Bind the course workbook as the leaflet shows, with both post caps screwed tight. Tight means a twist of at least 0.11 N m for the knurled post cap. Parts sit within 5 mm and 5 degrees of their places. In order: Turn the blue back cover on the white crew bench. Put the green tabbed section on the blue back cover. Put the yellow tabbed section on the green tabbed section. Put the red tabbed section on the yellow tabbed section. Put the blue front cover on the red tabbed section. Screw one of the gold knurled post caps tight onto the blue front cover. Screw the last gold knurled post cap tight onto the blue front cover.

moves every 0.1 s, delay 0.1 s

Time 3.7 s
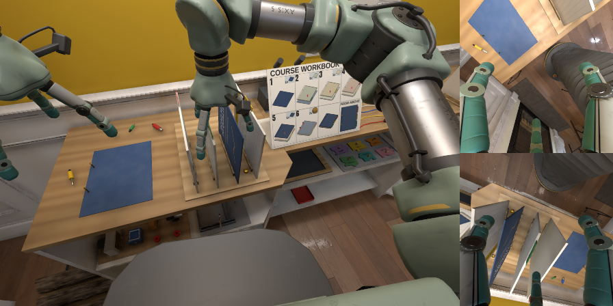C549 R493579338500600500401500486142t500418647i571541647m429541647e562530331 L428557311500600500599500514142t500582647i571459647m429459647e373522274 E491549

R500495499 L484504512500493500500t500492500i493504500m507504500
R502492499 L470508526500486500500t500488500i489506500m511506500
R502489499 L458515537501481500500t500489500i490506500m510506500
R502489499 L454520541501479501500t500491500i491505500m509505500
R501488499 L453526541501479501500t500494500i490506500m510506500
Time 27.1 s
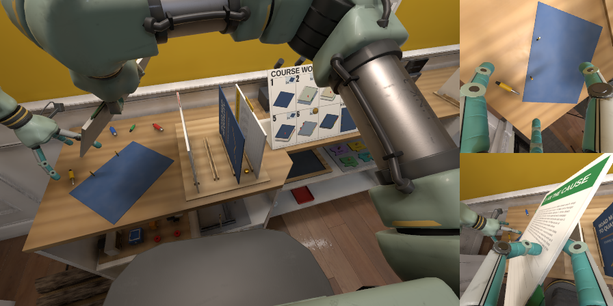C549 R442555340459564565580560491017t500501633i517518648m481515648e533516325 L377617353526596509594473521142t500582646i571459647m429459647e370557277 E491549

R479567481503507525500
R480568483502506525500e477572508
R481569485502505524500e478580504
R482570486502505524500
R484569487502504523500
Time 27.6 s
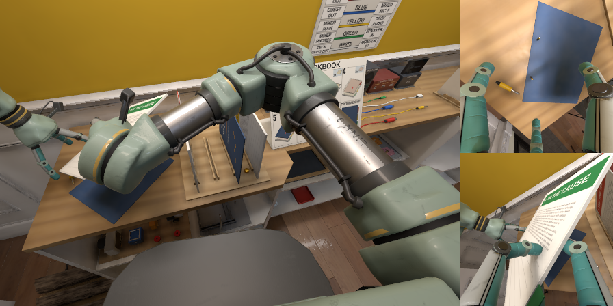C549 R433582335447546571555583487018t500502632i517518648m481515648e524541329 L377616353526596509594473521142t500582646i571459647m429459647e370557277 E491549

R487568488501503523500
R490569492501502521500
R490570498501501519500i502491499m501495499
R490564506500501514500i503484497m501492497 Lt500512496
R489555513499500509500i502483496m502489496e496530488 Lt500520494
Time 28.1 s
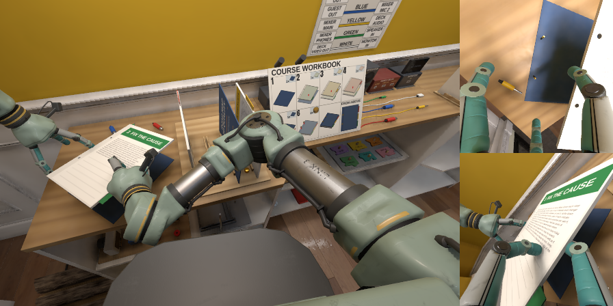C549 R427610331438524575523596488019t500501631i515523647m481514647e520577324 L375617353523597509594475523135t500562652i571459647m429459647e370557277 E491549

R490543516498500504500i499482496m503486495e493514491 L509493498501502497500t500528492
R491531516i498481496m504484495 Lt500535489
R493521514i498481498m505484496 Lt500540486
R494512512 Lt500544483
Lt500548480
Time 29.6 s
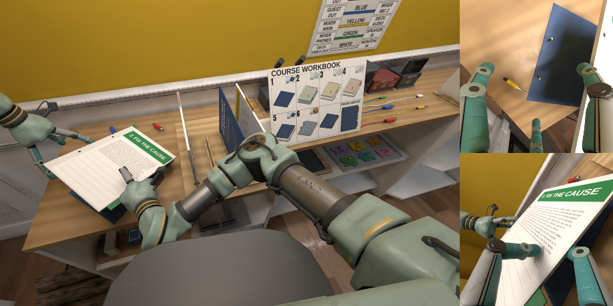C549 R426617334437516576513599490018t500499629i508529644m481507646e520585321 L372617354523597510592475529142t500581646i571459647m429459647e371557278 E491549

R501477502 L496494508t500529482
R501484501 L490492512t500524485
R502491499 L485487512502506498500t500518488
Ri509487503m502504500 L489477505502499495500t500511493
R503502498i510488504m503506500 L496467495502491491500t500504498
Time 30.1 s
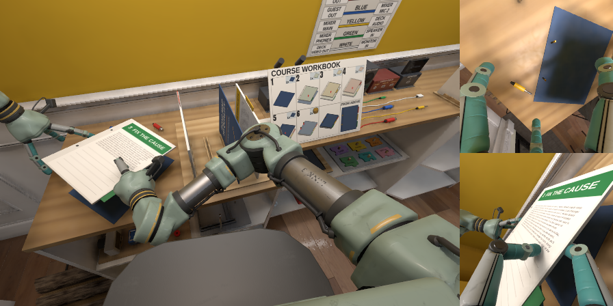C549 R427611334438520576517598488016t500502630i511519645m480512647e521580324 L367616358525596509594473523142t500604634i571459647m429459647e376556285 E491549

R502498501i511488503m504496498 L506471483502486489500t500482512
R501503499499499498500t500516478i507486502m504485497 L512477478501484488500t500477514
R501504499t500515477i502483500m507478496 L513484480501487490500t500480511
R501504500i498481497m509477494 L511488485500490492500
R501502501501500501500 L508491492t500495502
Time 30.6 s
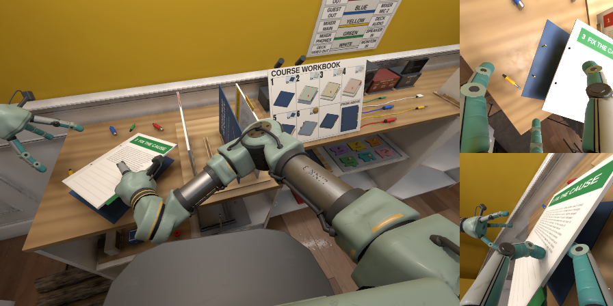C549 R427613334438525574521597486028t500507628i515526648m483523648e522578325 L370606353537591516583460539142t500584646i571459647m429459647e369554275 E491549

hold
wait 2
R501498498
hold
hold
R491504504504498501500
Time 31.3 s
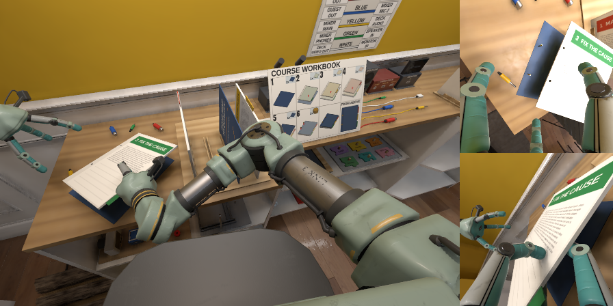C549 R427613335437524574520597486028t500507627i515526647m483523647e522579324 L371605352539591517581458541142t500582647i571459647m429459647e368554274 E491549

R480511509507496501500e483494494
R474521512509495501500e480502490
R476527511508495500500e484515487
R484528507505496500500e493523488
R492523504e497525489
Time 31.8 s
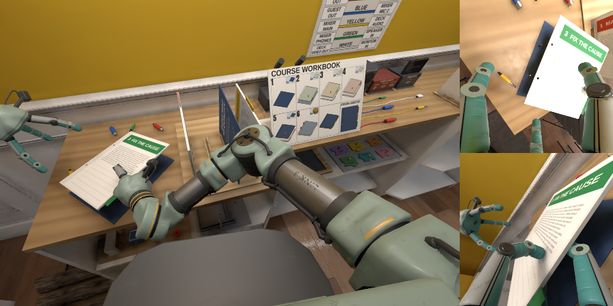C549 R419620338434518573520598495027t500506627i515525647m483523647e517580322 L371605352539591517581458541142t500582647i571459647m429459647e368554274 E491549

R497514501
hold
R501501499501500501500
hold
hold
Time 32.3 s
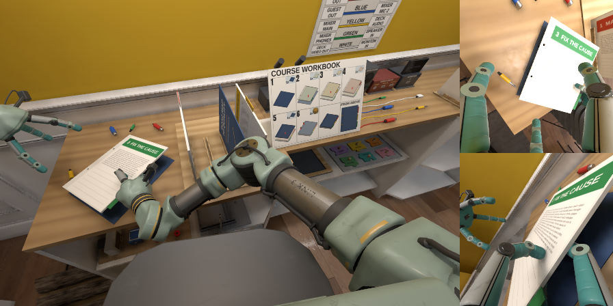C549 R417626339433517572520598496027t500507627i515526647m483523647e516586319 L371605352539591517581458541142t500582647i571459647m429459647e368554274 E491549

hold
L502498498
hold
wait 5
R501500500500500500500
R501502501
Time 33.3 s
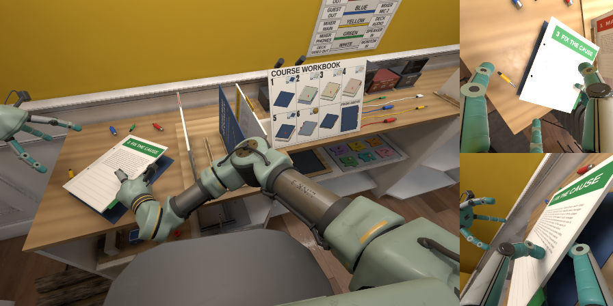C549 R417626339433517572520598497027t500507627i515525647m483523647e517586319 L371605352539591517581458541142t500582647i571459647m429459647e368554274 E491549

R501503501
R501504500
R500503498501499500500
R499503496e499507496
R500505497e500511495
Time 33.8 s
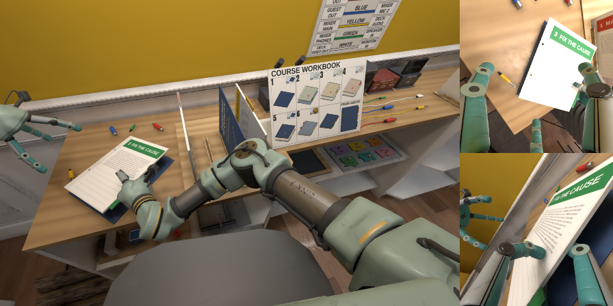C549 R417628340433517572521598496028t500507627i515526647m483523647e516587318 L371605352539591517581458541142t500582647i571459647m429459647e368554274 E491549

R501508498e502514494
R502513500501500501500e501515493
R502515500501500502500i503484499m498485499
R502512499i499481498m501481498
R502506499i495479496m506479496
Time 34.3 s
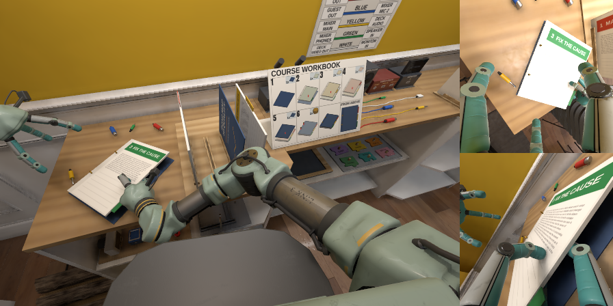C549 R417633339432516572520598497028t500507627i515526647m483524647e517592316 L371605352539591517581458541142t500582647i571459647m429459647e368554274 E491549

Ri492477494m509477494
Ri490476493m510477493
Rm510476492
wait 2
R501498499t500510489i500494500m501496500
Rt500499500i500499500m500500501
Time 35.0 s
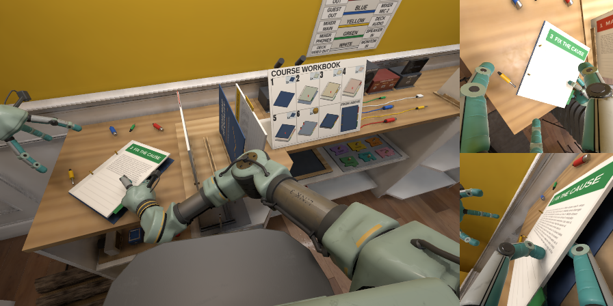C549 R417634339432516572520598497027t500507627i514525647m483523647e517593316 L371605352539591517581458541142t500582647i571459647m429459647e368554274 E491549

Rt500498500i501500500m499500500
R502499498499501500500t500496500i502500500m498500500
R508503496493502498500t500496500i504501499m496501499
R515506492487504496500t500487507i508500500m492500500
R522507488483504495500t500478513i513496500m489501499
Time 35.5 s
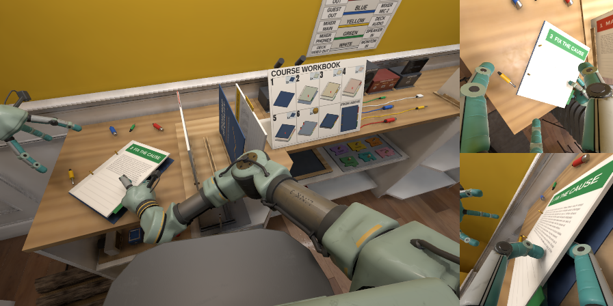C549 R417634339433517572520598495028t500503627i516527647m481525647e517594316 L371605352539591517581458541142t500582647i571459647m429459647e368554274 E491549

R526506485483505495500t500477515i509494500m487496499
R529503484486504495500t500482511i504491500m489495499
R530502483489504496500t500489506i498492500m491493499
R531500483492503497500i496494500m494494499
R530496484494502498500t500496501i497495500m497494499
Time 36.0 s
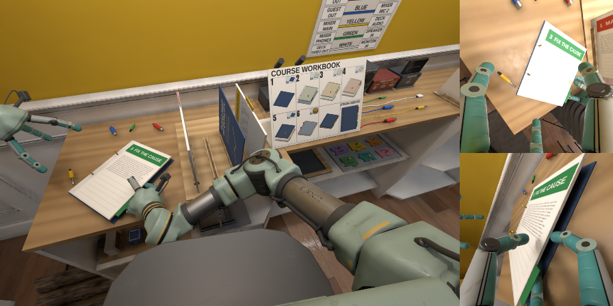C549 R427638334439536570526593474048t500476645i527519647m466521646e525595318 L371605352539591517581458541142t500582647i571459647m429459647e368554274 E491549

R524477486497501497500t500498501m500495500e515493509
R517454488499499495500m502497500e507479514
R512436490500498492500m504497500e500467517
R510430490501497489500m505499500
R511428490501496486500m507501501
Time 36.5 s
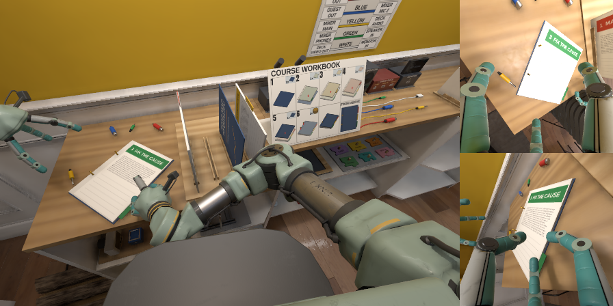C549 R436627329442543569530590469047t500472646i524514647m464515646e530592322 L370605352539591517581458541142t500582647i571459647m429459647e368554274 E491549

R513427489502495483500m508500501
R516427489502493480500m508499500
R518428489502492477500m506498500
R521429489501490476500
R524430489500489475500
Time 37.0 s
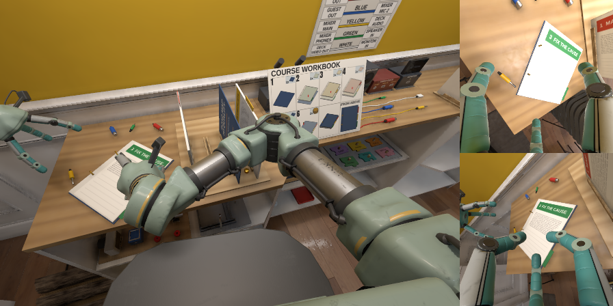C549 R441600325448555565553581474040t500472646i524514647m474515647e527572328 L371605352539591517581458541142t500582647i571459647m429459647e368554274 E491549

R528431490500488474500
R530432491499487473500
R533432494498486472500e518421495
R534432496497485472500e522431492
R537433499496483472500e528442492
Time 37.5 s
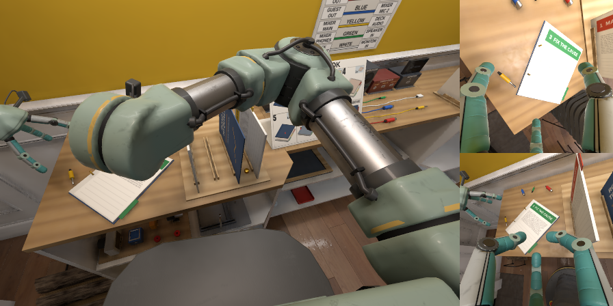C549 R453571322462573557584553487039t500472646i524514647m476514647e532531329 L371605352539591517581458541142t500582647i571459647m429459647e368554274 E491549

R540438502495482473500e528450490
R546450511495482476500
R551464521495484479500
R555484531496488484500
R556501538497491489500
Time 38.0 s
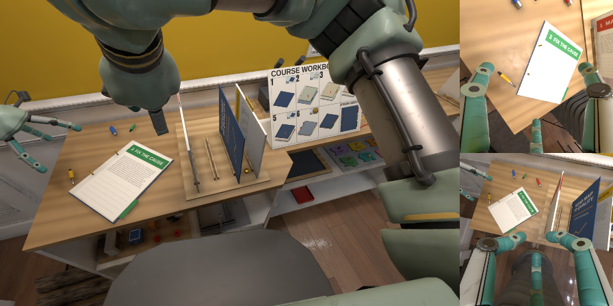C549 R468551325476586546597524505039t500472646i524514647m476514647e544517327 L370605352539591517581458541142t500582647i571459647m429459647e368554274 E491549

R556513542498495493500
R555519543499496496500e550544512
R555520543499498497500e548546509
R554521543500498497500
R554522544500498497500
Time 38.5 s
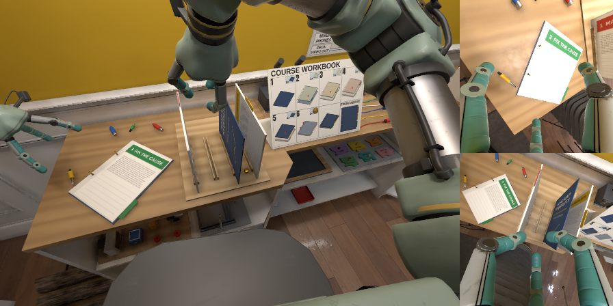C549 R490555341482590541598514513039t500472646i524514647m476514647e564528331 L370605352539591517581458541142t500582647i571459647m429459647e368554274 E491549

R553524544500498497500
R552526544499498497500
R550527544499498497500
R548531543499497496500
R544536539499496495500e516552494
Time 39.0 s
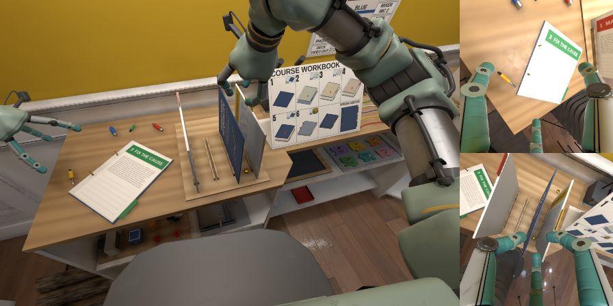C549 R510565358484591539598510516039t500472646i524514647m476514647e581547330 L370605352539591517581458541142t500582647i571459647m429459647e368554274 E491549

R531538527498493492500e506544496
R517536515497492491500e496533499
R506525505497493492500e492520501
R501515500e494511501
R500505498499498497500e496504501
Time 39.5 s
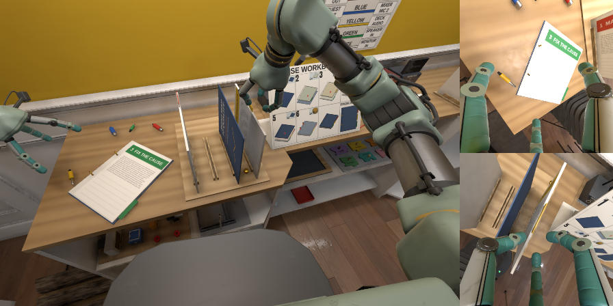C549 R522580369490593534597501525039t500472646i524514647m476514647e584562329 L370605352539591517581458541142t500582647i571459647m429459647e367554273 E491549

R501501498500499499500
hold
hold
R501499499
hold
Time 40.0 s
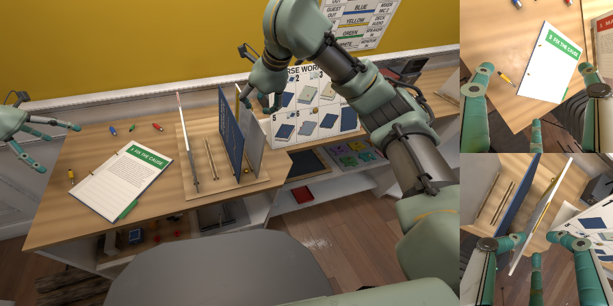C549 R522581369491594534596500526039t500472646i524514647m476514647e584562329 L370605352539591517581458541142t500582647i571459647m429459647e368554273 E491549

hold
hold
R501499498
hold
hold
R501499499
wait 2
R498510503
R496524507
R494541513
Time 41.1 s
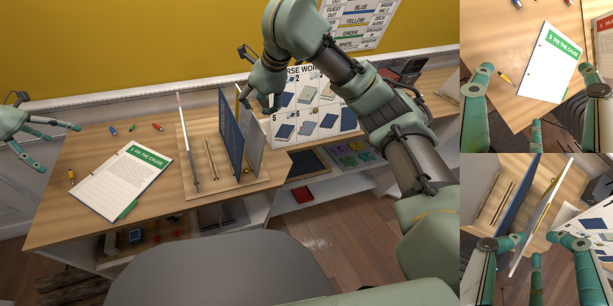C549 R521584370491594534596500526039t500472646i524514647m476514647e583565329 L370605352539591517581458541142t500582647i571459647m429459647e368554274 E491549

R493550517
R491546514501501498500e474550494
R488534508502501496500
R490519503502501496500
hold
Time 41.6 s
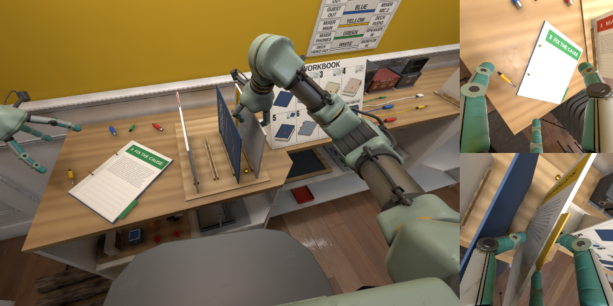C549 R517600375494594534597497526039t500472646i524514647m476514647e575581327 L370605352539591517581458541142t500582647i571459647m429459647e368554273 E491549

hold
hold
hold
hold
Rt500512502i494497500m506496500
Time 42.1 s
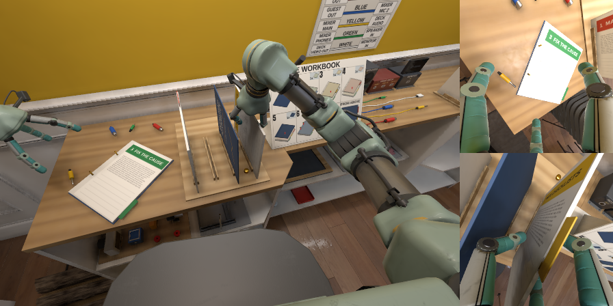C549 R516601375495594535597496525039t500472646i524514647m476514647e574581327 L370605352539591517581458541142t500582647i571459647m429459647e368554273 E491549

R501498498t500521495
Rt500528486i495497500m505497500
Rt500530479
Rt500526476
Rt500524474i499495499m502495499
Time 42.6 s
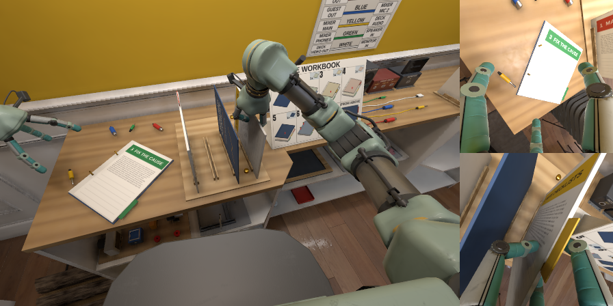C549 R516601375495594535597496525017t500498637i519515647m481515647e574581327 L370605352539591517581458541142t500582647i571459647m429459647e368554273 E491549

Rt500522473i499488498m503488498
Rt500521472i498481496m504481496
Rt500520472i494479494m507479494
Ri491478492m509477493
Ri490477491m510477492
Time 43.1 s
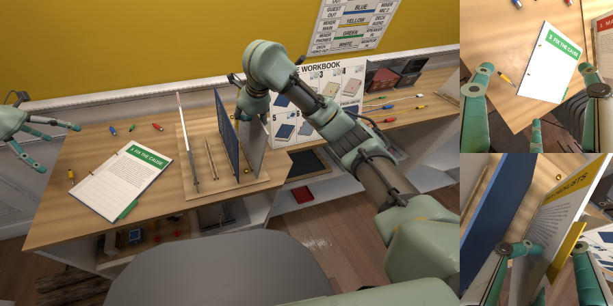C549 R516601375495594535597496526020t500502633i518518647m481518647e574581327 L370605352539591517581458541142t500582647i571459647m429459647e368554273 E491549

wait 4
R501497499
hold
hold
R501489498
R502479498
R502466498
R502454498
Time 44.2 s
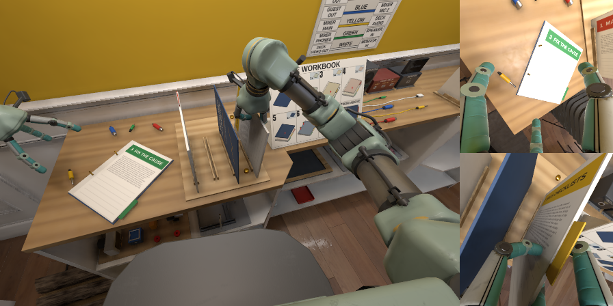C549 R516599375495594535597496525020t500503632i518518647m482518647e574579328 L370605352539591517581458541142t500582647i571459647m429459647e368554273 E491549

R502441498
R502431498
R501425498
R501423498e493434504
R501422498e489437501
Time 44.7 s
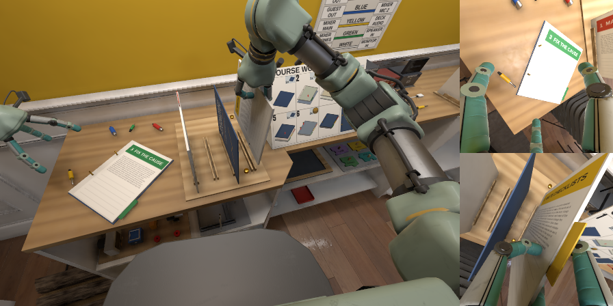C549 R516574375495594535597496526018t500501632i518518647m482517647e576552332 L370605352539591517581458541142t500582647i571459647m429459647e367554273 E491549

R501422499
R501423499
R500426498
R492436490502502503500
R482450479504505506500
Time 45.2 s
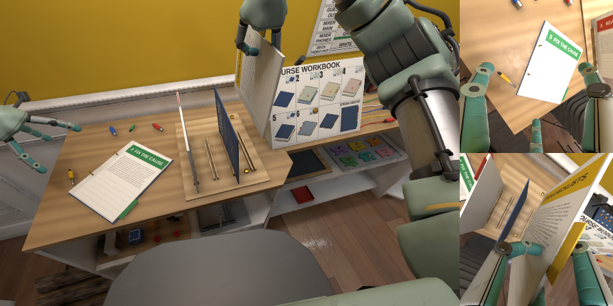C549 R516547375495594534597496526019t500502632i518518647m482517647e572531330 L370605352539591517581458541142t500582647i571459647m429459647e368554273 E491549

R466467467506508510500
R455480459508510513500
R447489454508511515500
R444494452508511517500
R444495451507511518500e474495501
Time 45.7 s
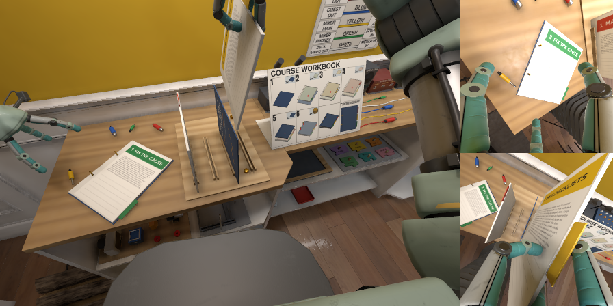C549 R502534364487590543599507515018t500502632i518518647m482517647e568520327 L370605352539591517581458541142t500582647i571459647m429459647e368554273 E491549

R444497451507512520500e470496501
R443502453507512521500e466500502
R443508456507512523500e463505503
R444520464506512523500
R445532472505511524500
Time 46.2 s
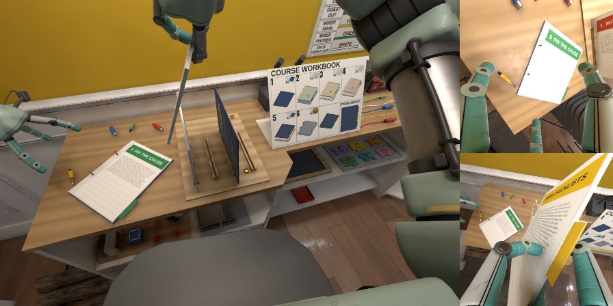C549 R479534346473579555595531501018t500502632i517518647m482517647e557517327 L370605352539591517581458541142t500582647i571459647m429459647e368554274 E491549

R448543479505510523500
R450549484504508522500
R453553487504507521500e459558509
R455555488503507521500e460567507
R457556490503506521500
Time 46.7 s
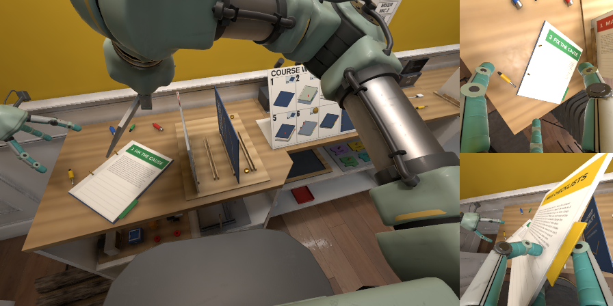C549 R457550339460565564581559491019t500502632i517518647m482517647e541530331 L370605352539591517581458541142t500582647i571459647m429459647e368554274 E491549

R458557492503506520500
R460559494503505520500
R462560495502505520500
R464562495502504520500
R465563494502504520500
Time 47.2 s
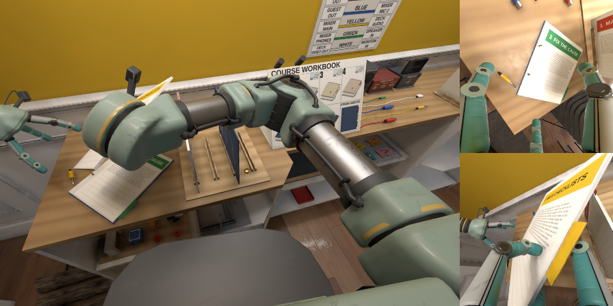C549 R439574337450551570561578487019t500502632i517518647m482517647e528559330 L371605352539591517581458541142t500582647i571459647m429459647e368554274 E491549

R469565495502503519500
R473566496502503519500
R480569497502502519500
R486570497502502519500
R493564497501501516500
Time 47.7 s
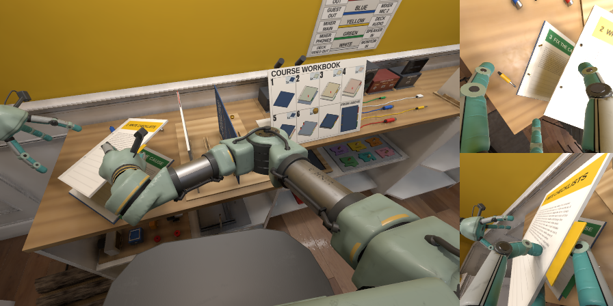C549 R426600336442535574538592486019t500502632i517518647m482517647e523584323 L371605352539591517581458541142t500582647i571459647m429459647e368554274 E491549

R498555498501500513500
R501541499501500509500
R502528500501500506500
R502515499
hold
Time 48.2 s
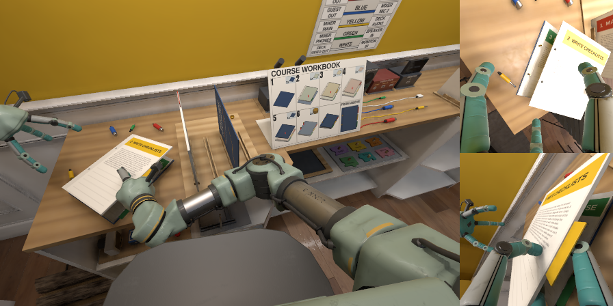C549 R424622335438524575521597486019t500502631i517518647m482517647e525598317 L371605352539591517581458541142t500582647i571459647m429459647e368554274 E491549

hold
hold
hold
hold
hold
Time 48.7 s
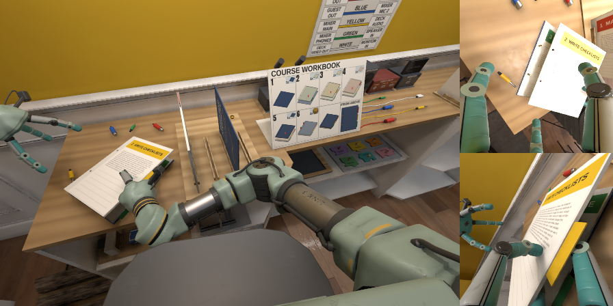C549 R424624335438524575520597486019t500503631i517519647m482518647e525599316 L371605352539591517581458541142t500582647i571459647m429459647e368554274 E491549

R501498500501500501500
R501498501
hold
hold
hold
hold
